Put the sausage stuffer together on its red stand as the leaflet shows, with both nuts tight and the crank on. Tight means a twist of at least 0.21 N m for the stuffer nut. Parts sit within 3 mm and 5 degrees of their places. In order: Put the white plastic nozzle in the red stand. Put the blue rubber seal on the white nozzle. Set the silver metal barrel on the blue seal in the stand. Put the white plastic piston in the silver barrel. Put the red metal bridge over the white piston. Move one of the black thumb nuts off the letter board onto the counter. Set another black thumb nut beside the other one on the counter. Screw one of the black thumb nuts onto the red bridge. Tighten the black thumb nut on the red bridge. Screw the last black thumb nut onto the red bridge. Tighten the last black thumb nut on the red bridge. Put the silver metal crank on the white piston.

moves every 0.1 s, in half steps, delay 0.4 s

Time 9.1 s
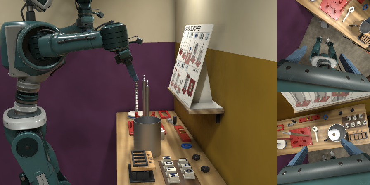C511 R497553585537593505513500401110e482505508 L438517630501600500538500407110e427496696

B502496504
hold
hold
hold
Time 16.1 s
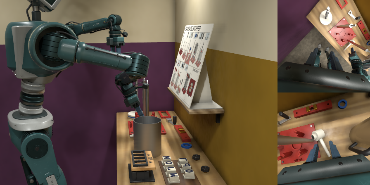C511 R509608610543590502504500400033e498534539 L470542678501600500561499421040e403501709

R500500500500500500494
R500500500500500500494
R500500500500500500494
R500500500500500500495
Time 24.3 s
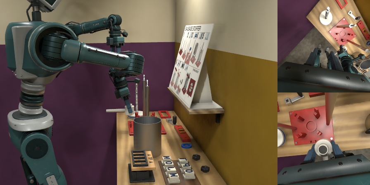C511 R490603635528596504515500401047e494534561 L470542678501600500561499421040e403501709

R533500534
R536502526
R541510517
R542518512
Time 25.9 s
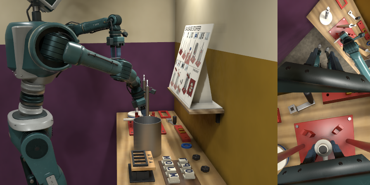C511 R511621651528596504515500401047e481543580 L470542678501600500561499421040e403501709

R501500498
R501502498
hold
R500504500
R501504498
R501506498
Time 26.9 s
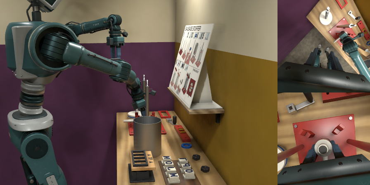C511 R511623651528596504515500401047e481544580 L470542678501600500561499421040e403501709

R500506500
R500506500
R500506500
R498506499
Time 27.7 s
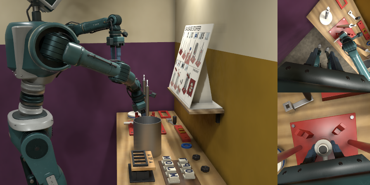C511 R511626651529596504515500401047e479545581 L470542678501600500561499421040e403501709

hold
hold
hold
R500500500500500500515
R498500499500500500509
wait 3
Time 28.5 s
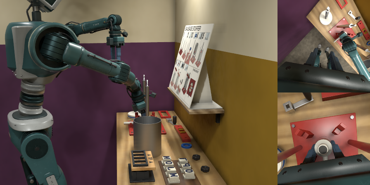C511 R511626651528596504515500401047e479545581 L470542678501600500561499421040e403501709

R501492498
R501480498
R498468499
R494458498
R490454499501502496500
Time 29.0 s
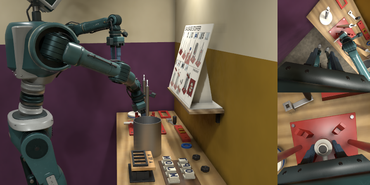C511 R511626651528596504515500401056e480545580 L470542678501600500561499421040e403501709

R488450498501504492500
R482454496500504487500
R479458493502504486500
R482470492501504490500
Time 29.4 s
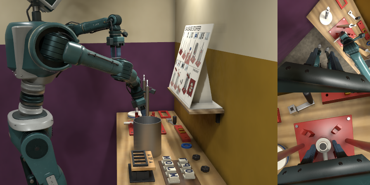C511 R510619650528596504515500401056e483542578 L470542678501600500561499421040e403501709

R485480493500504494500
R493490496499502496500
hold
hold
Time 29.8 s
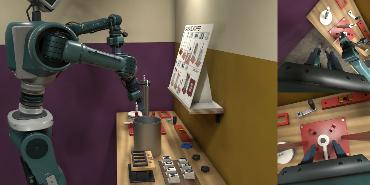C511 R507609649537593505512500401056e487537575 L470542678501600500561499421040e403501709

R490496493501502498506
R478492484500504494500
R471488474499508489500
R465486466501512485500
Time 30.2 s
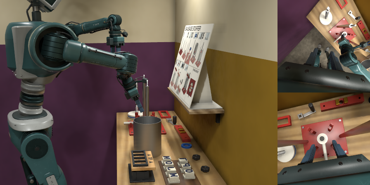C511 R505606648540591504510500401056e488535574 L470542678501600500561499421040e403501709

R465488457501514484500
R469490452499514483500
R481494450499514483500
R489496450499514483500
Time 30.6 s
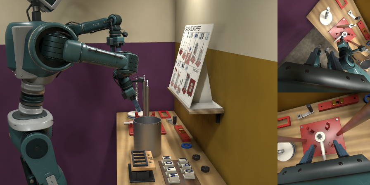C511 R500604644546589502506500400062e490534572 L470542678501600500561499421040e403501709

R500502449498514487500
R511506447497514489500
R520512445497516489500
R525518447497516489500
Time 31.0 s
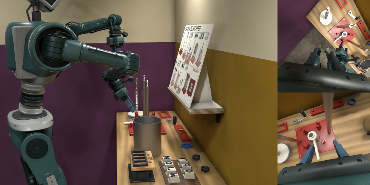C511 R494602633557582498495500400062e491535569 L470542678501600500561499421040e403501709

R531520449497516491500e508498482
R532520447497516491500e510484489
R534520452499516491500
R534522460499512496500
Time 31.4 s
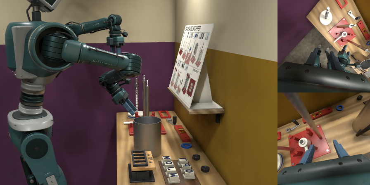C511 R496603623563577491486500401062e492536565 L470542678501600500561499421040e403501709

R534522467499510497500
R535522471498508499500
R538522472500508500500
R542520474500508500500
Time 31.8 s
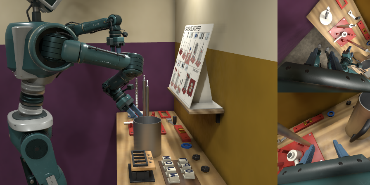C511 R504608611567572481473500404062e495536560 L470542678501600500561499421040e403501709

R548522474500508500500e503500484
R550524476500508500500
R550522474500508500500
R548518474500506500500
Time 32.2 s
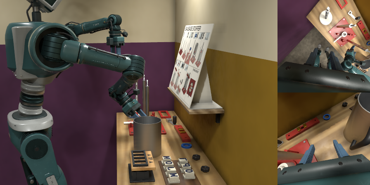C511 R511612606566571477467500405062e495537556 L470542678501600500561499421040e403501709

R549514472500504500500
R548512469500504500500
R545512470
R545512472
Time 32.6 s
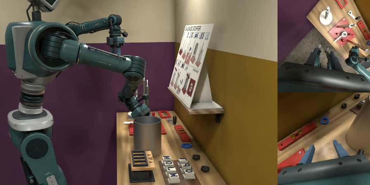C511 R522617600565571472461500408062e496538553 L470542678501600500561499421040e403501709

R545512470500502500500
R545510470
R548510469
R550508470502502501500
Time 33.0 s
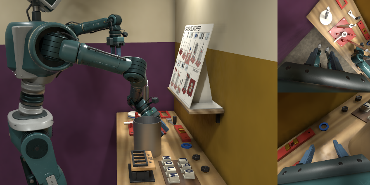C511 R534621593564571471459500409062e497538547 L470542678501600500561499421040e403501709

R545508472
R537508476
R528508484e499498502
R520506490501502498500
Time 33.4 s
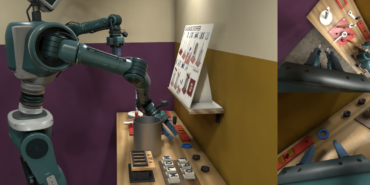C511 R543623587564571470458499409062e497539545 L470542678501600500561499421040e403501709

hold
hold
R500498500
hold
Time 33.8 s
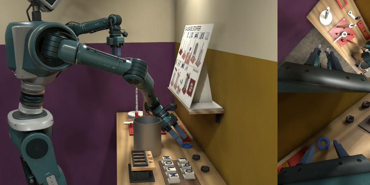C511 R551625582563572470457500410062e497539543 L470542678501600500561499421040e403501709

R500500500500500500503
R502502501
R504504499500500500497
R507504498
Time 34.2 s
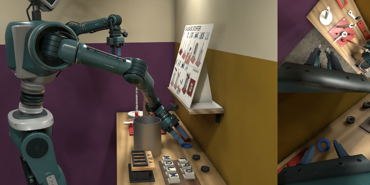C511 R553625581563571469456501410062e497539543 L470542678501600500561499421040e403501709

R509504497
R509506497
R508508496
R507508498
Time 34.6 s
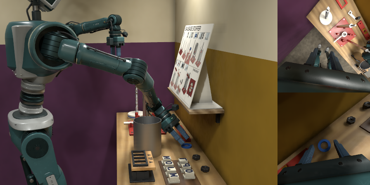C511 R553625581563571469456501410064e496539544 L470542678501600500561499421040e403501709

R504508499498498499500
R502510501
R502510501
R500510500
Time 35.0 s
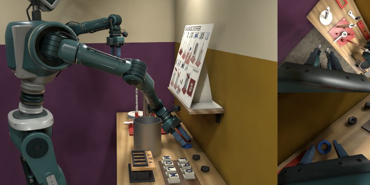C511 R555627580563571469456500410061e496540544 L470542678501600500561499421040e403501709

R498510499
R500510500
R500510500
R500500500
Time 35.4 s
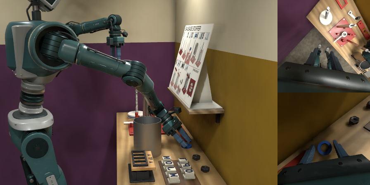C511 R556629580564571469457500410061e495542546 L470542678501600500561499421040e403501709

hold
hold
hold
hold
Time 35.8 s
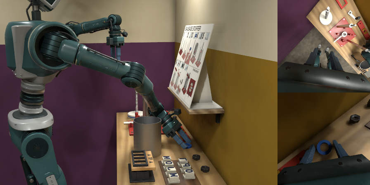C511 R556630580564570469457500410061e495543546 L470542678501600500561499421040e403501709

hold
R500500500500500500460
R500500500500500500460
R500500500500500500460
R500500500500500500490
R500500500500500500490
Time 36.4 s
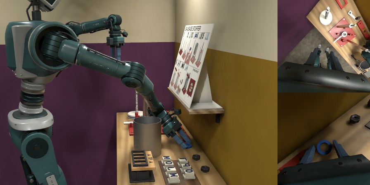C511 R556630580564571469457500410061e495543546 L470542678501600500561499421040e403501709

R500500500500500500490
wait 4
R498496499
R496492501
R494488500
R494486500
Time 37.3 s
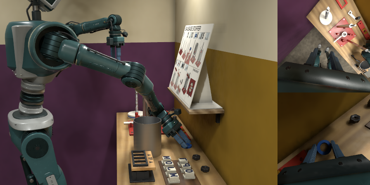C511 R556630580564571469457500410047e495543546 L470542678501600500561499421040e403501709

R495488503
R497492503
R497496501
hold
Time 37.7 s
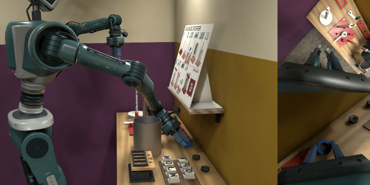C511 R554628580564571469457500410047e496541544 L470542678501600500561499421040e403501709

hold
hold
R494500506
R484500512
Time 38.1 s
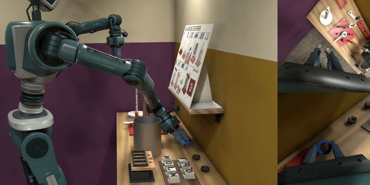C511 R554627581564571469457500410047e496540544 L470542678501600500561499421040e403501709

R473498519
R465494522
R462492528500498500500
R460492527
R458492526500498500500
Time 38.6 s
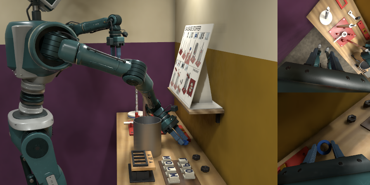C511 R551627583564571469457500410047e496540545 L470542678501600500561499421040e403501709

R457494524
R457494524
R458492526499498502500
R459490529
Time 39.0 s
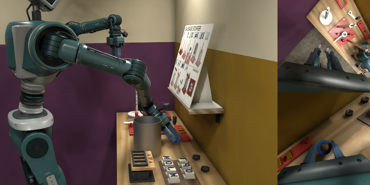C511 R542625589564571470458500409047e496540547 L470542678501600500561499421040e403501709

R460490527500498500500
R458492524500496500500e498496518
R454492525500496500500
R454488525500494500500
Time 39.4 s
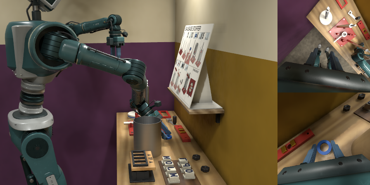C511 R532623594564571471459500409047e495540549 L470542678501600500561499421040e403501709

R454486525500494500500
R453486521500494500500
R450486518500494500500
R452484518500492500500
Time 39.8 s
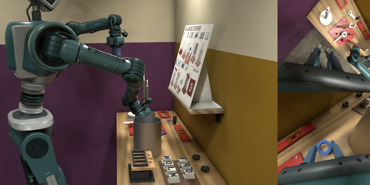C511 R524621599565571473462500408047e495540552 L470542678501600500561499421040e403501709

R456482519500492500500
R462482521500494500500
R463484524500494500500
R465486529500492500500
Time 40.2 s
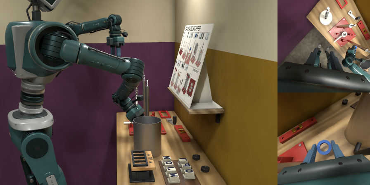C511 R512617604567571477468500405047e494539556 L470542678501600500561499421040e403501709

R471486531500490500500
R473482538500488500500e493488529
R475478544500486500500
R476476549500484500500
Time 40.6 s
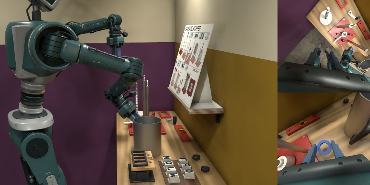C511 R504614609568571480472500404047e493539559 L470542678501600500561499421040e403501709

R478478548500486500500
R483482545500486500500
R490486545500486500500
R495492547500486500500
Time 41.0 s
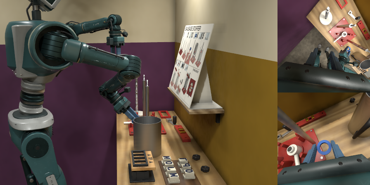C511 R499610618569571487481500402047e492537565 L470542678501600500561499421040e403501709

R499496548500488500500
R506498552502490501500
R511498556502490501500
R518498556500488500500
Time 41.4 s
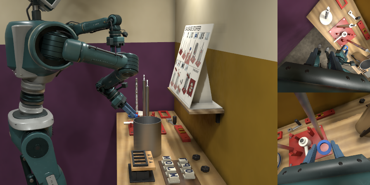C511 R495606629570571495493500400047e489535572 L470542678501600500561499421040e403501709

R521498551500488500500
R524500542500490500500
R527502534500492500500
R532506525502494501500
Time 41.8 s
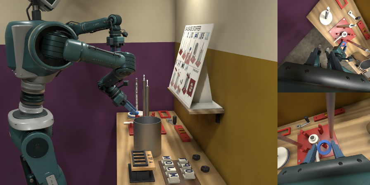C511 R497606640570571500500500400047e486535577 L470542678501600500561499421040e403501709

R539512517502496501500
R541520511
R537522508501498498500
R528518505
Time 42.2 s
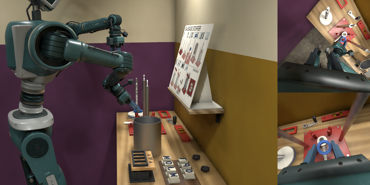C511 R503606648570571505507500400047e483535581 L470542678501600500561499421040e403501709

R518512502500498500500
hold
R503500499
hold
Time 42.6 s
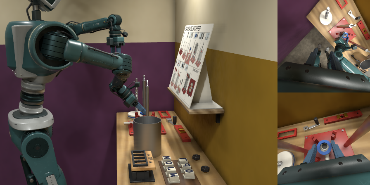C511 R511610651570571506508500400047e482537581 L470542678501600500561499421040e403501709

hold
R500500500
R500502500
R497504501
R496506501
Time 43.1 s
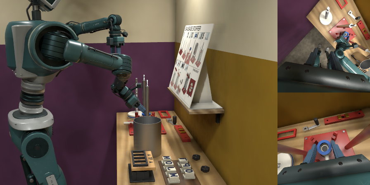C511 R513611651570571507509500400047e482538581 L470542678501600500561499421040e403501709

R496508501
R497508501
R500508500
R500508500
R499508497
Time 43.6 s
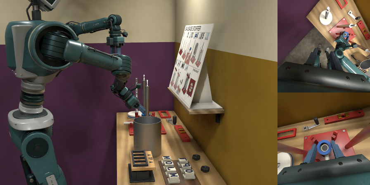C511 R512612651570571506509500400047e482538581 L470542678501600500561499421040e403501709

R499508497
R501510498
R502512501
R501508503
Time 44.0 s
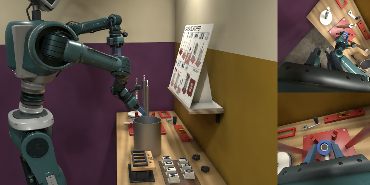C511 R512614651570571506509500400047e481539582 L470542678501600500561499421040e403501709

R500508500
R500508500
R500508500
R500500500
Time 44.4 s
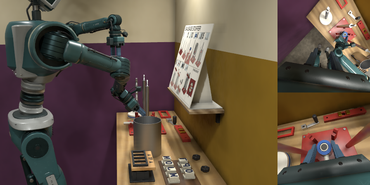C511 R513616651570571506509500400047e480541582 L470542678501600500561499421040e403501709

hold
hold
hold
hold
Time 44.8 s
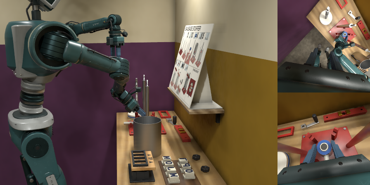C511 R513617651571571506509500400047e480541582 L470542678501600500561499421040e403501709

hold
R500500500500500500515
R500500500500500500511
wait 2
R500496500
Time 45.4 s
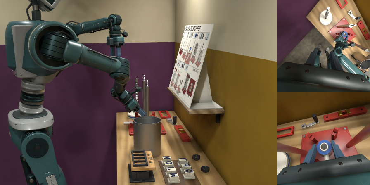C511 R513617651570571507509500400048e480541582 L470542678501600500561499421040e403501709

R497488501
R494478500
R490466499
R487458500499500502500
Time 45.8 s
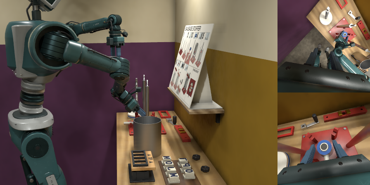C511 R512617651570571507509500400058e480541582 L470542678501600500561499421040e403501709

R479458500499496508500
R472460495498494512500
R469468492498494512500
R469478492498496512500
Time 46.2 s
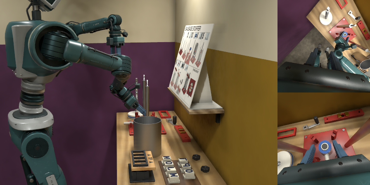C511 R511611651570571507509500400058e482538581 L470542678501600500561499421040e403501709

R477484493499498510500
R485490495
hold
hold
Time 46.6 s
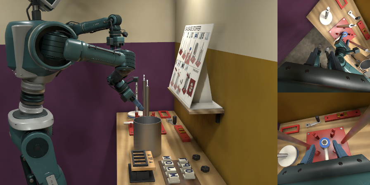C511 R504602649563577509514500401058e487532577 L470542678501600500561499421040e403501709

hold
R492494493499496504503
R482486484498490508496
R476476471497486510500
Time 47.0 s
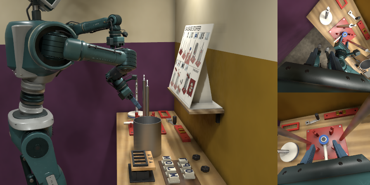C511 R502601649561579509514500401058e487531577 L470542678501600500561499421040e403501709

R468472462496484513494
R464470457494480517500
R465468451493478517497
R471470446493480517500
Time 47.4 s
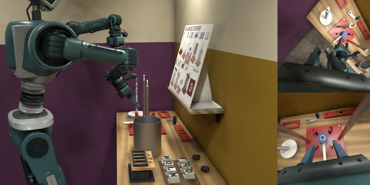C511 R499599646558581511519500402054e489530574 L470542678501600500561499421040e403501709

R476474444494480519500e524470438
R481480443494478519500
R487482443493478517496
R494484441491478514500
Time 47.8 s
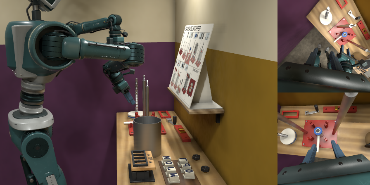C511 R491591635544588515535499406049e497523561 L470542678501600500561499421040e403501709

R500486441489478513500
R503488440489476513500
R504490436490476511496
R504492434490476511500
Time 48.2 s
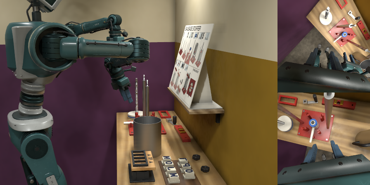C511 R488588624532593517549499413045e500519550 L470542678501600500561499421040e403501709

R507492433488478511500e496482436
R509494434488478511500
R511498434490476511495
R511498434490476511500
